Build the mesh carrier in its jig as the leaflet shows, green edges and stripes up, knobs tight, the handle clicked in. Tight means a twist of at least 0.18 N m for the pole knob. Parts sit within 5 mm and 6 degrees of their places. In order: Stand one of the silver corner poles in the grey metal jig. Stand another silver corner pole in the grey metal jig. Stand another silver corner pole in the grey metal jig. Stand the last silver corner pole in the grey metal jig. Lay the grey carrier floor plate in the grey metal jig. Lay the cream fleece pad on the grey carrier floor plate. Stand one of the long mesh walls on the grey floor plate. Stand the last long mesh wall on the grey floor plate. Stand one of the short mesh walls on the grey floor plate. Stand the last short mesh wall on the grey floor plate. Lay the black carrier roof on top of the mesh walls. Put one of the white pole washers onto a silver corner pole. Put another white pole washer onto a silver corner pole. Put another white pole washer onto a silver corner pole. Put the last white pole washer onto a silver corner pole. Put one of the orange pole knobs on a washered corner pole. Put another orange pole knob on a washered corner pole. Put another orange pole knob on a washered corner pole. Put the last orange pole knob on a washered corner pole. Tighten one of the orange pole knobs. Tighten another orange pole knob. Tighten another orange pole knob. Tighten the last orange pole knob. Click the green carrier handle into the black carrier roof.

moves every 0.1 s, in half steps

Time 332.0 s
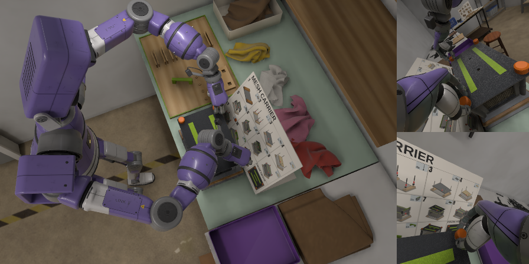C569 R524808337501600501592499462017t514530624i525561625m506562625r490543556e463747280 L502808393500600501470499595017t516469624i524437625m505437625r490457556e435739449

R500500500499604503500e515504605 L499500498500600500500
R498498501499606503500 L499500498500602500500
R497498499498594501500 L499500498501594502500e563500409
R498498501498584501500 L499500498501584502500
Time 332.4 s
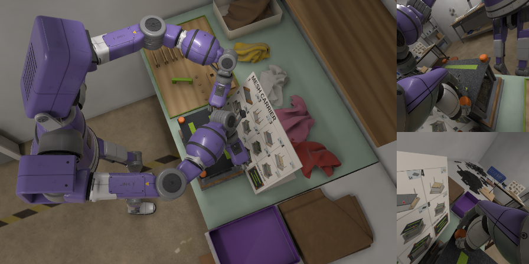C569 R524808337501600500542500409017t514530624i525561625m506562625r490543556e465748302 L502808393500600499541501591017t516469624i524437625m505437625r490457556e448742433

R498500501498570501500t503516495i498492497m500493497 L499498498503570501500t500486496i499507498m500507497
R496500502498542501500t501504499i500498499m500498499e492482567 L497498499503542501500t500497499i500502499m500502499
R498498501500508500500t500499500i500501500m500501500 L497500499503510501500t500501500i500499500m500499500
R502498499500468500500t500499500i500501500m500502500 L499500498503470501500t500501500i500498500m500498500
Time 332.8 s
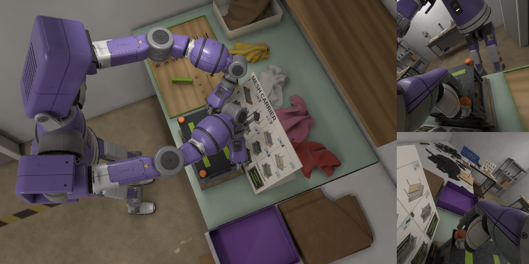C569 R524808337500600500511500401019t514528625i525562625m506563625r490543556e463745315 L502808393500600499567501574020t516471624i524436625m505436625r490457556e453742423

R499500498500440500500t500499500i500502500m500502500 L500500500503440501500t500501500i500498500m500498500e469498564
R497500499500422500500t500498500i500502500m500503500 L498500501502424499500t500501500i500497500m500497500
R500500500501410502500t500496500i500506500m500505500r500499502 L498500501502412499500t500502500i500497500
R500502500499400503500i499505500m500504500r500499505e499488398 L498500501500402500500e437490586
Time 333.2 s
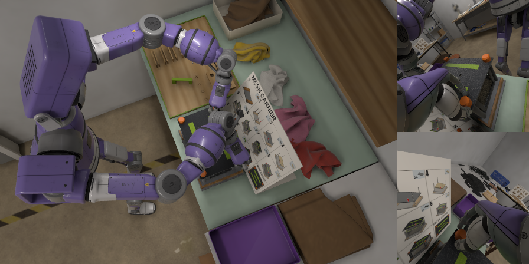C569 R524808337500600500562499422025t514526625i525565626m506567625r490542557e465746295 L502808393500600501519499598025t516473625i524433625m505433625r490457556e444741439

R500500500500398500500t500499500m500502500r500499505 L500500500499400498500i500501500
R500500500501398502500i499501500r500499506 L500500500499406498500t500501500i500501500r500501502
R499500498501400502500r500499505e485480415 L498500501497416499500r500501504e464470542
R500498500503400501500 L498500501499424498500m500499500r500501505
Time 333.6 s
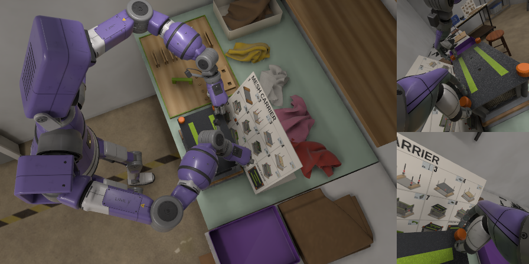C569 R524808337500600498599500487029t515525625i524569626m506569625r490541564e463743275 L502808393499600501451499587026t516474624i524433625m505433625r490458558e433736451

R500500500503400501500e484476437 L498500501499432498500i500499500m501499500r500501505
R502500499501404502500r500500501 L497500499498434501500t499501500r500501505e488494512
R504498498502416499500 L499498498498432501500r500501504e486520508
R504498498502426499500 L500500500500426500500r500501503
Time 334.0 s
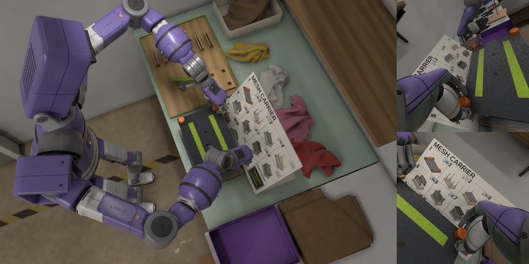C569 R523808337500600498584501554029t515525625i524569626m506569625r490540566e461738266 L501808392499600500415499552028t515474624i524432625m506432625r490459564e430735454

R504498498503434501500 L503500501501416497500
R504496500503434501500 L504500500501406497500r500500501
R503498501502434499500 L503500501502404499500
R503500501500432500500 L502500499502408499500e541526454
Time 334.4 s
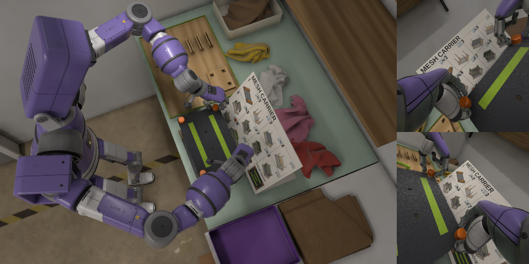C569 R523808337500600499548500588029t515525625i524569626m506569625r490540566e461740267 L501808393500600500401500489028t515475624i524432625m506432625r490460566e433742450

R502502499498422501500 L500500500502406499500
R502500499500414500500t500503500i500498500m500499500 L501502502503406501500t500498500m500501500e550522435
R499500503502432499500t500507500i500494500m500495500 L500502500503428501500t500495500i500503500m500505500
R499498503500464500500 L500500500503464501500t500495500e523502468
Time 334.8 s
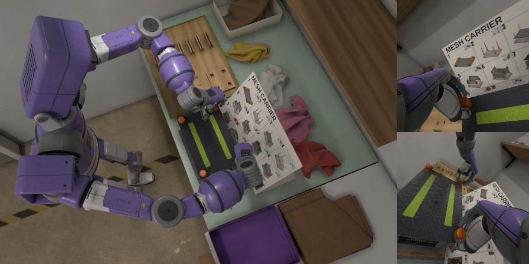C569 R523808337501600500494500600025t515527625i524567626m506568625r490540566e464744281 L502808393501600500427500432026t515473624i524432625m506433625r490460566e442747438

Rt500506500i500494500m500495500 L498500501501486502500t500495500i500503501m500505500
Rt500500499i500499500m500495500 Lt500500499i500503501m500500499
R500500500500500500500t501505498i499497499m500498499 Li500504500m500500499
Rt502514496i499493498m500495498r500500498 Li499506500
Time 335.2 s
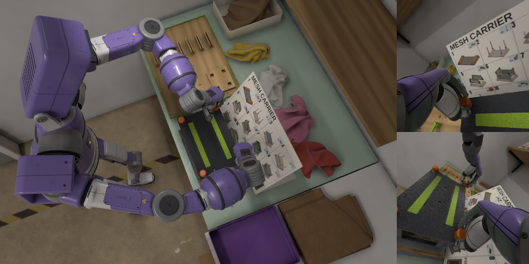C569 R523808337500600500489500599021t515528625i524564626m506563626r490540566e465744284 L501808393500600500431500428022t515472624i524436626m506435625r490460566e443746437

Rt502521494i499491497m500494497r500500497 L500500500500502500500t500496499i499503499m500501500
R502500499497526499500t502519494 L500500500500530500500t501487497i499505498m500505498r500500498
R502500499497564499500i498491497m500493497r500500497 L500500500500566500500t502480495i499507497m499508498r500500497
R499498498502582499500r500500497e480480413 L497500499500588500500t502478494i498510497m499509497e458472559
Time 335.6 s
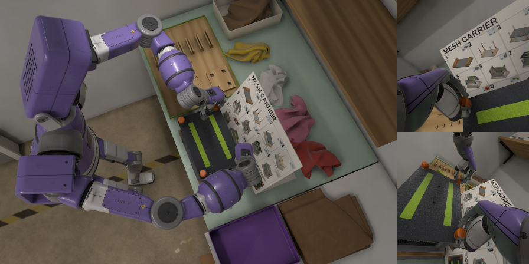C569 R524808336500600498512502599018t515531624i525563625m506564625r490541563e463744276 L502808393500600500416500446019t515471624i524437625m506436625r490460564e440745442

R497498499502576499500t502520494i498490497m500491496 L498500501500594500500t502478493i498511497m499510497r500500497
R500500500502572499500t503523492i498488496m500489495r500501497 L498500501498596501500i498512496m500510496r500500497
R501498502502566499500 L498500501498598501500e464466542
R498498501500562500500r500501497e496486486 L498500501498594501500m500510496r500500497
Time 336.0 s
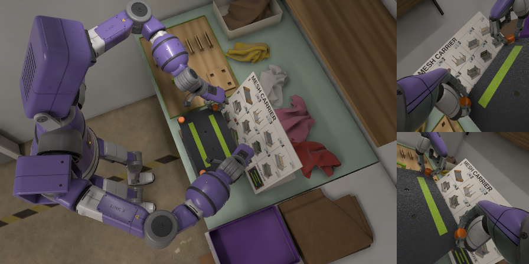C569 R523808337501600499561501579017t515531624i524563625m507564625r490541559e461737266 L501808393499600501401499514018t516470624i524438625m506436625r490460561e432738452

R500500500500568500500r500501497 L501500502498586501500
R500500500500574500500 L500500500498574501500
R501498502502586499500 L501500502498566501500t500479492r500499498e511476495
R503498501501596497500 L503500501498562501500
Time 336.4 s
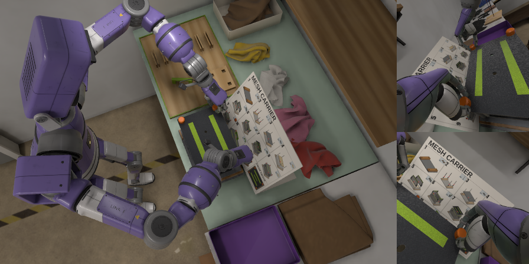C569 R523808337500600499594501535017t515531624i524563625m507564625r490542556e461739267 L501808393499600501425499566018t516470624i524438625m506437625r490459558e432732454

R503498501499598498500 L503500501500562500500
R503498501500596500500 L500500500500568500500t500479493r500499499
R502498499500598500500e517516580 L500500500498580501500
R502500499498602501500 L500500500498592501500
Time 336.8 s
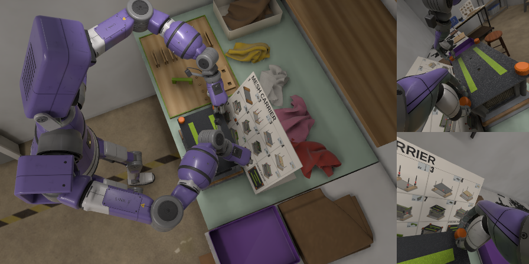C569 R524808337500600501593500464017t515531624i524563625m507563625r490542556e464744280 L502808393499600501468499595018t515470624i524438625m506437625r490458557e435737449

R500500500498604501500e512508604 L502502499500598500500r500499499
R499500498498602501500 L501500497500600500500
R499498498498596501500 L501500497501596502500
R499498498498588501500 L499500498501588502500
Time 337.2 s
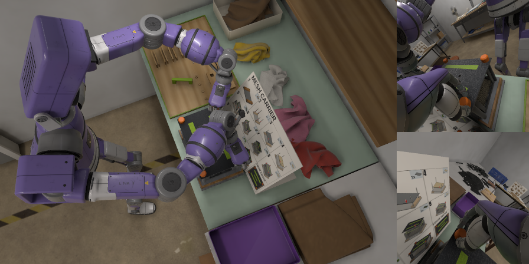C569 R524808337500600501544500410017t514531624i524563625m507563625r490542556e465746302 L502808393500600499539501592018t515470624i524438625m506437625r490457556e447741433

R499500498498572501500t503517495i498492498m499493497r500501500 L499500498502572499500t499485495i499507498m500507497
R499500498498544501500t501505499i500498499m500498499r500501500 L502500499504546498500t500496499i500502499m500502499
R499500498498514501500t501499500i500501500m500501500r500499500 L502502499504516500500t500501500i500499500m500499500
R501500497500474500500t501499500i500502500m500501500r500499500e511498456 L502502499504476500500t500501500i500498500m500499500e491494525
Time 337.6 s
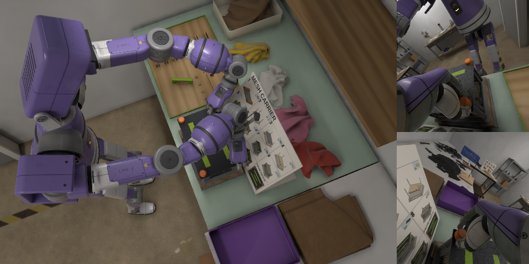C569 R524808337500600500510500401020t513529625i525563625m507564625r490543556e463745317 L502808393499600499568501573020t516471624i524437625m506436625r490457556e453742421

R501500497500442500500t501499500i500502500m500502500 L500502500502444499500t499502500i500498500m500498500
R497500499500426500500t501499500i500503500m500503500 L501502502500426500500t500502500i500498500m500497500
R498500501500412500500t500498499i500503500 L499500503500412500500t500503500i500497500m500497500e444494587
R498502501501398502500t499498499 L499500503502400499500t500502500i500498500m500499500
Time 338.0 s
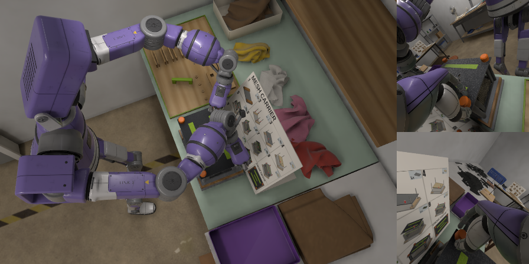C569 R524808337501600499558499419026t515526625i524566625m507567625r490542556e466745297 L502809393499600501523499597025t515474624i524434625m506433625r490457556e445741437

R497502499501394502500t499498499 L500498500501396497500t500501500
R497502499501394502500t499500500i500501500e491480399 L499500498499400498500i500499500r500501501e445476565
R498500501500400500500t500499500r500500502 L499498498497416497500m500499500r500502505
R497500499501402502500t501500500r500499505 L500500500497426499500i499499500r500503506
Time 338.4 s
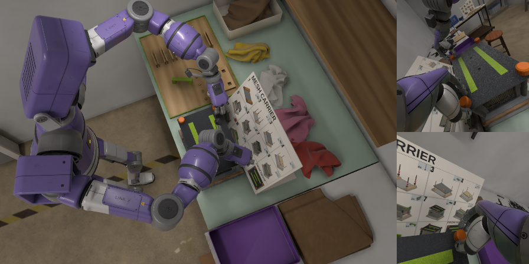C569 R524808337501600499598499483028t514525624i524568625m507568625r490542556e464741276 L502808393499600501453499588027t515475624i524433625m506433625r490458557e434736451

R497500499501402502500r500499505e483478435 L500500500499436498500r500502506
R498500501503400501500t501501500r500499505 L499498498499440498500r500501505
R498500501503412501500r500499505 L497500499500438500500m501500500r500500504e489506509
R498500501503426501500e499476487 L500500500500436500500
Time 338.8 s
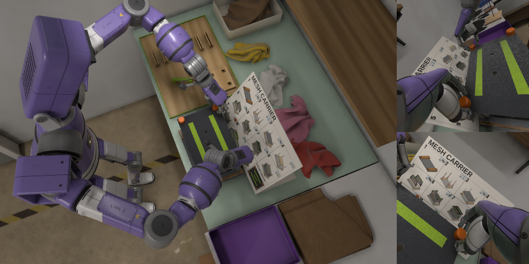C569 R524808336500600499587501550028t515525624i524568625m507568625r490541563e461737266 L501808393499600501418499557028t515475624i523432625m506432625r490460564e431733454

R498498501502434499500r500500503 L501500502500424500500
R502496499502438499500i499500500 L503498501499412498500r500500501
R500502500500436500500 L502500499501408497500
R501498502502434499500 L504498498501408497500
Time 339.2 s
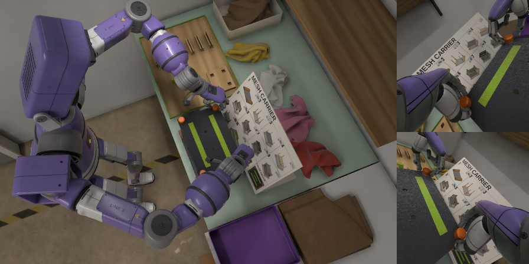C569 R524808336500600499553501584028t515525624i524568625m507568625r490541566e461737267 L501808393500600500400500498028t515475624i523432625m507432625r490460566e433740451

R501500502500428500500 L502500499502406499500e545528448
R500500500498418501500 L500502500503404501500
R501500502500418500500t500503500i500496500m500496500 L500502500503412501500t500497500i500504500m500503500
R499500503502446499500t500504500i500495500m500495500 L499502498501444502500t500496500i500505500m500504500
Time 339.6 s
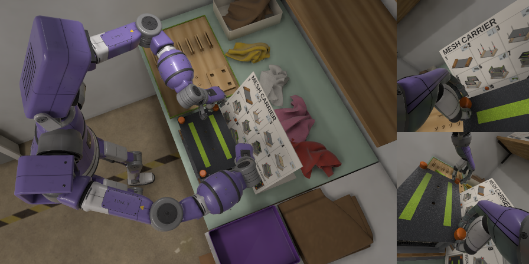C569 R524808336500600500499500600027t515526624i523568625m507567625r490541566e464744280 L502808393500600500424500435027t515474624i523433625m507432625r490460566e442746439

R498498501500478500500t500504500i500495500m500495500 L499500498501478502500t500496500
R497498499498494501500t500504500i500495500m500495500 L497500499503494501500t500501500i500505500m500504500
Rt500502499i500498499m500499499 Li500501500m500504500
Rt501511497i499495498m499495498r500500498 Lt500497500m499500500
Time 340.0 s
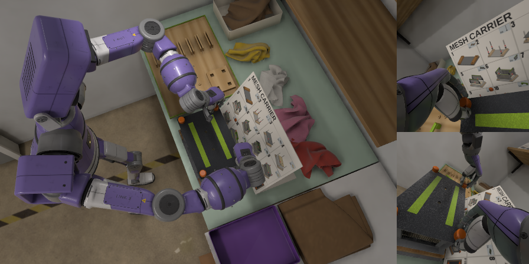C569 R523808337500600500489500599021t515527625i524564626m507563626r490541566e465744284 L502808393500600501431501428022t515474624i524437626m507437625r490460566e443747436

Rt502519494i499491497m499492496r500500497 Lt501487497i499504499m499502499r500500498
Rt502522493i499489497m499490496 Lt502481495i499507498m499505498r500500497
Rr500500497 L500500500500502500500i499508497m500507497
R502500499499528498500t503521493i498488496m500489496r500500497e494492461 L500500500500528500500t501484495i499510497m500509497r500500497e490484522
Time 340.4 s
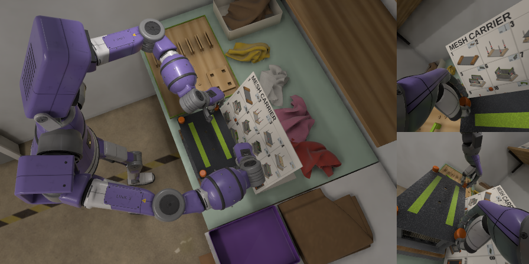C569 R523808337500600500489500599018t515530624i524563625m506562625r490541563e465744284 L502808392500600501430501428019t515470624i524437625m506436625r490460564e443747436

R502500499499564498500 L500500500498566501500t501484495r500500497
R499500498500580500500m500490496r500501497 L498500501498588501500t501482495
R497500499502576499500 L498500501498594501500t501480493i498510496m500509496r500500497e454472561
R500500500502574499500e496456460 L501500502498596501500t501478493i498511496m500510496
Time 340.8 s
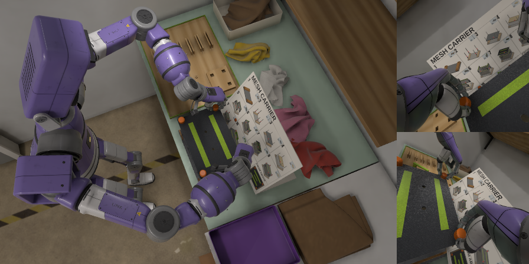C569 R524808337501600499539501592018t514530624i524563625m506562625r490541559e462740269 L502808392499600501402500479018t516470624i524438625m506437625r490460560e436742448

R500502500502566499500r500501497 L500500500497596499500r500499497
R499502498500562500500e501472491 L498500501497594499500
R500502500501562502500 L498500501498582501500
R500502500502564499500 L500500500498570501500t500478492r500499499e505464502
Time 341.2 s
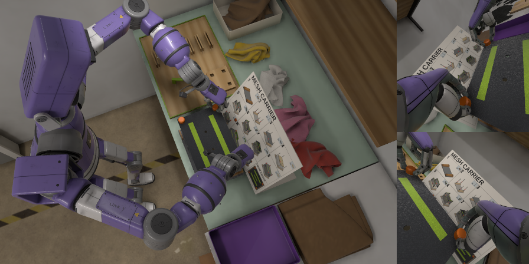C569 R524808337500600499577501564017t514530624i524563625m506562625r490542556e462733266 L501808393499600501410499543018t516470624i524438625m506437625r490459557e431735454

R500502500500578500500 L500500500497564499500t500480493m500509496r500499499
R502502499500592500500 L500500500499560498500
R503500501499598498500 L500500500500562500500t499484495i499508497m500507497r500499499
R502500499499596498500t506522493r500501499e517520560 L500500500500566500500t498485496i499508498m500506498
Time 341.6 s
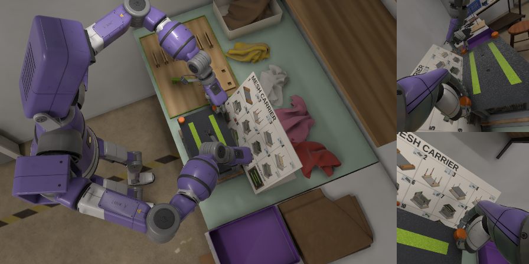C569 R524808337500600500600500505017t512530624i524562625m506561625r490542556e463738272 L501808393500600501439500579018t516470624i524438625m507437625r490458556e433733452

R502500499500596500500 L500500500500574500500
R502500499500600500500e516518587 L500500500500588500500
R501500497498606501500t510522493 L499502498498600501500
R501500497498608501500 L499502498500604500500
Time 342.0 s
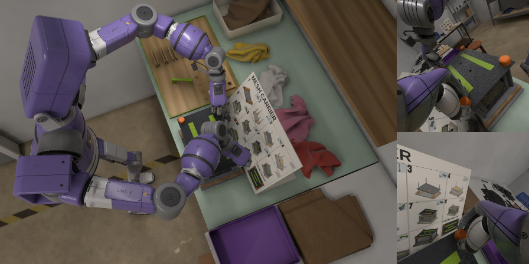C569 R524808337500600500578500437017t510529624i524560625m506562625r490543555e466741289 L502808393500600500498500600018t517470624i524438625m507437625r490457556e440740444

R501498497498602501500 L499500498501600502500t498484495i498509497m499507497
R498498496498592501500t513523492i498493497e493506605 L499500498503590501500t497481494i498510497m500508497
R498498496500582500500t512519494i498495498m500492496 L497500499502580499500t497484495i498509498m500506498
R497498497500556500500t505507499i499498500m500497499 L497500499502554499500t497494498i500503499m501501499
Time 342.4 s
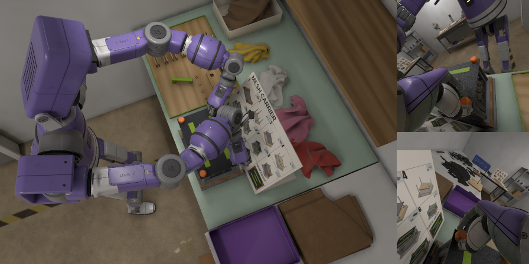C569 R524808337501600500527500404016t508529624i524559624m506562625r490543555e465744311 L502808393500600499556501583017t520470625i524438625m506439624r490457556e452742426

Rt501499500i500501500m499500500 L497500499503524501500t498500500i501499500m500498500
R497500499498494501500i500501500m499501500 L498502501504492500500t497501500i501498500m500497500e500492504
R498500501501466502500t502499500i500502500m500502500 L502502499504464498500t498501500i500497500m500497500
R501500502501434502500t502498500i500502500m500503500 L503500501502434499500t498501499i500497500m500497500
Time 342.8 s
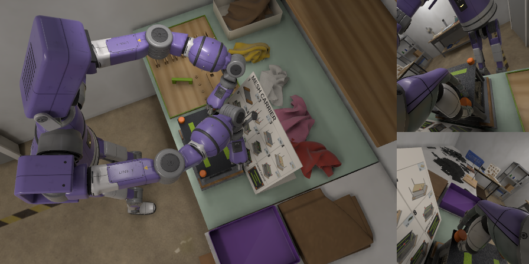C569 R524808336501600500521500402021t508527624i524562625m506564625r490543555e465744311 L501808392500600500559500581022t520473625i524436626m506436625r490457556e452741426

R500502500500408500500t502496500i500505500m500505500r500499501e513490390 L501502502500408500500t498504500i500494500m500495501r500500501
R500500500500396500500t504495500i500507500m500506500r500499505 L501500502500396500500t497505500i500493500m500495501r500501505e434490598
R497500499501394502500t505496500i500507500r500498507 L498498501499394498500t497504500m500496501
R497500499501426502500t504499500r500498508 L498498501497424499500t498501500i499498500m500497500r500501505
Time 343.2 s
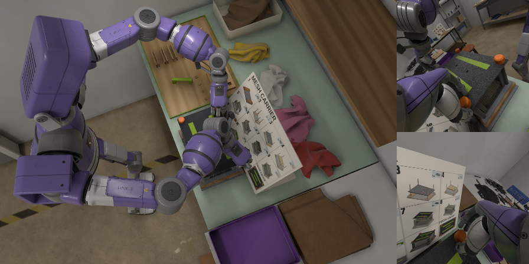C569 R524808337501600499582499443032t512522624i524568625m506570625r490542559e466741287 L502809393499600501489499599033t516478625i524429625m506431625r490458560e439739445

R497500499500472500500r500499505 L499498498497470499500r500501505
Ri500501501r500499504 Lr500501505
hold
R501500502501500502500 Lt499500500
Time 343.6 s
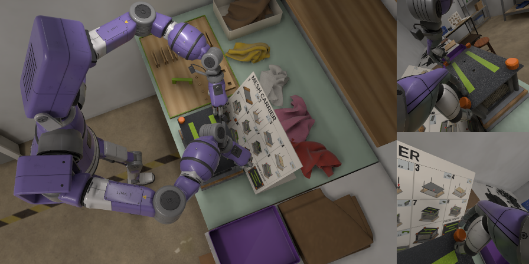C569 R524808337501600499589499453034t514522624i524571625m506571625r490540566e466741284 L502808392500600500476500597033t516477625i523429626m506429625r490459565e436739448

R501500502501494502500 L501500502499494498500
R500500504503486501500t501501501i500497500m500498500 L502500504499486498500t499497500i500502500m500502500
R500498504503488501500t501504501i500494500m500495500 L502500504499488498500t500494500i500506500m500505500
Ri500494500
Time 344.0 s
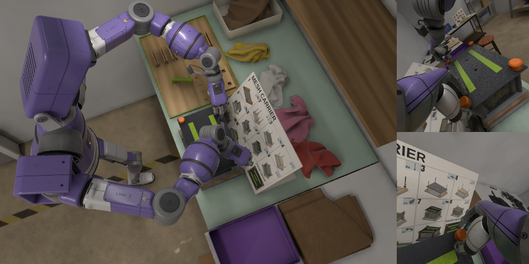C569 R524808337500600500592501460030t515523625i524568626m506569625r490540566e465740282 L502808393501600499470501595029t515475625i523431626m506431625r490459566e435738449

R500500500t500506500i500494500m500495500 Lt500494500i500506500m500505500
Rt500506500i500494500m500495500 Lt500495500i500506500m500505500
Rt500506500i500494500m500495500 Lt500500499i500501500m500505500
Rt500501500i500498500m500499500 L500502500501502502500m500505500
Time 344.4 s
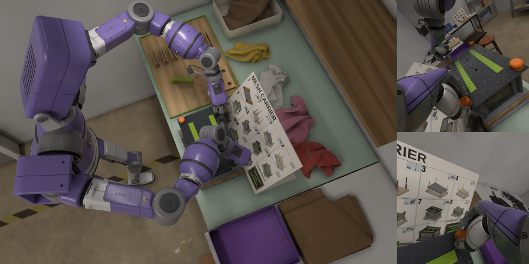C569 R524808337500600501592501460020t515528625i524562626m506564626r490540566e465740282 L502808393501600499470501595021t515472625i524436626m506436626r490459566e435738449

R500500500500518500500t501509497i499495498m500496498r500500499 L500502500501518502500t501490497i499506498m500503498
R500502500500542500500t501518494i498491497m500492496r500500497e506502539 L500502500500540500500t502481495i499511497m500506497r500500497e524506474
R500502500498554501500t502526490i497488495m500488494 L501502502500554500500t502479495m500506497
R500500500498556501500r500500497 L500500500502556499500t501481495r500500497
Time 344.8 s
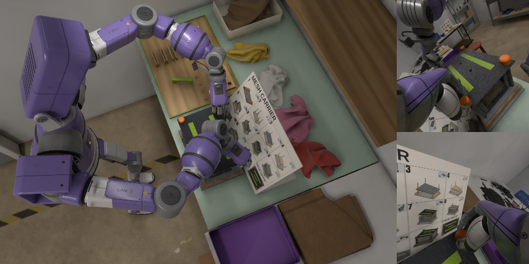C569 R524808337500600501579501439017t513530624i524560625m507564625r490540564e466741289 L502808393500600499494501600018t517469624i524436626m506438625r490459564e439740445

R499498498500552500500t506525491i498488496m499487495r500500497 L497500499502552499500t498482494i498512496m500507497r500500497
R498498496500548500500 L497500499500550500500t496480493i498514496m500508497
R498498496498546501500t511524492i498490497r500500497 L497502499501546502500t495478492i497515495m500508496r500500497
R497500499498544501500 L496502502503542501500t494477491i498516494m500508496r500500497
